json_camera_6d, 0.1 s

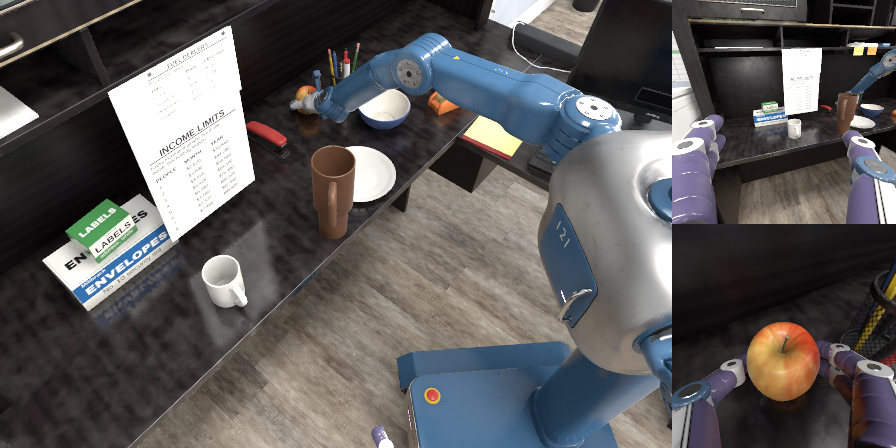R -80 -362 1479, -33 -27 91, 93 -28 25, 65, tips 0 -43 146, 12 38 147, -12 40 147. L -3 306 624, -57 -62 54, 82 -38 43, 126, tips 0 75 145, 12 -74 147, -12 -74 147. Camera 1000, 1 -61 -80
{"right": {"position": [-0.080, -0.362, 1.479], "rotation": [-0.186, -0.921, -0.341, 0.927, -0.280, 0.251], "gripper": 0.065, "thumb": [0.000, -0.043, 0.146], "index": [0.012, 0.038, 0.147], "middle": [-0.012, 0.040, 0.147]}, "left": {"position": [-0.003, 0.306, 0.624], "rotation": [0.056, -0.687, -0.724, 0.820, -0.382, 0.426], "gripper": 0.126, "thumb": [0.000, 0.075, 0.145], "index": [0.012, -0.074, 0.147], "middle": [-0.012, -0.074, 0.147]}}

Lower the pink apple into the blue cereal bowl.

{"right": {"position": [-0.062, -0.359, 1.455], "rotation": [-0.083, -0.954, -0.287, 0.970, -0.144, 0.198], "gripper": 0.050, "thumb": [0.000, -0.027, 0.144], "index": [0.012, 0.028, 0.145], "middle": [-0.012, 0.027, 0.145]}, "left": {"position": [-0.003, 0.307, 0.624], "rotation": [0.054, -0.687, -0.724, 0.821, -0.382, 0.424], "gripper": 0.126, "thumb": [0.000, 0.075, 0.145], "index": [0.012, -0.074, 0.147], "middle": [-0.012, -0.074, 0.147]}}
